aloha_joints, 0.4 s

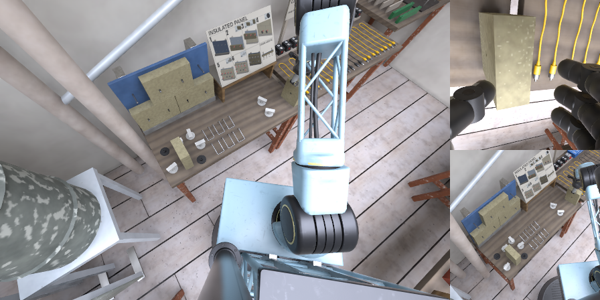R joints -11 55 -21 88 4 24 43, 882 -115 208, 26 -27 -93, 66 -65 38, 64, tips 0 -44 176, 30 42 178, 0 43 178, -30 43 178. Torso joints 637. Base. Camera 0 212 1015, 41 6 -91, 14 -99 0
[-0.189, 0.961, -0.369, 1.531, 0.063, 0.410, 0.743, 0.42, 0.000, -0.044, 0.176, 0.030, 0.042, 0.178, 0.000, 0.043, 0.178, -0.030, 0.043, 0.178, 0.637, 0.000, 0.000, 0.000]

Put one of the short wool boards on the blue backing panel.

[-0.185, 1.040, -0.359, 1.516, 0.077, 0.350, 0.756, 0.40, 0.000, -0.043, 0.176, 0.030, 0.041, 0.178, 0.000, 0.042, 0.178, -0.030, 0.043, 0.178, 0.637, 0.000, 0.000, 0.000]
